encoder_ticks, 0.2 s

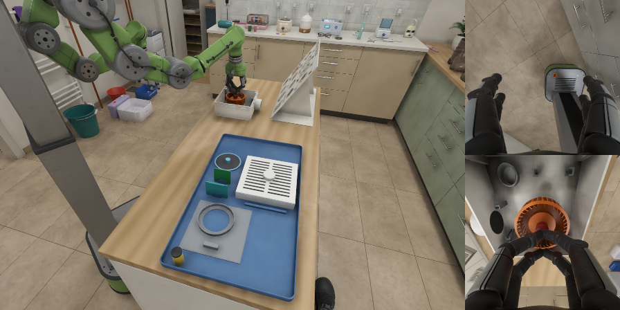R joints -4 23 28 58 143 124 18, 642 -137 85, 17 11 -98, -56 83 0, 0, tips 18 -4 146, 18 7 146, -18 6 147, -18 -5 147. L joints 14 -35 59 89 62 -150 138, 373 268 56, 0 0 -100, 0 -100 0, 126, tips 18 74 147, 18 -74 147, -18 -74 147, -18 74 147. Torso joints 790. Base. Camera -90 -942 581, 51 58 -64, 76 -65 1
2007,2313,2365,2712,3674,3454,2253,0,18,-4,146,18,7,146,-18,6,147,-18,-5,147,2202,1652,2719,3064,2750,343,3619,126,18,74,147,18,-74,147,-18,-74,147,-18,74,147,790,0,0,2048

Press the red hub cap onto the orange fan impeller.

2008,2306,2372,2720,3672,3460,2250,0,18,4,142,18,-7,140,-18,-8,140,-18,9,140,2203,1648,2721,3067,2751,342,3619,126,18,74,147,18,-74,147,-18,-74,147,-18,74,147,790,0,0,2048
